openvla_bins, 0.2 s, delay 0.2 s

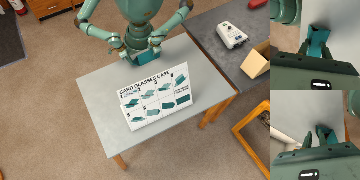R -29 -198 1416, 48 57 67, -12 -71 70, 22. L 124 -271 1448, -6 27 96, 46 86 -22, 42. Base. Camera 1201, -6 -47 -88

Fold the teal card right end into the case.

124 131 129 118 125 108 52 128 128 128 128 128 128 93 128 128 128
